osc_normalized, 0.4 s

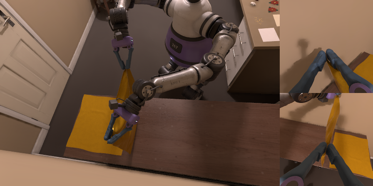R 619 147 1171, 47 63 -62, 73 -67 -14, 1. L 841 373 1173, 94 22 -27, 22 -97 0, 1. Camera 754 577 1688, -17 -47 -87, -79 60 -17

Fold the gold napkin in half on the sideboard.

[0.000, 0.000, 0.000, 0.000, 0.000, 0.000, 1.00, 0.000, 0.000, 0.000, 0.000, 0.000, 0.000, 1.00]
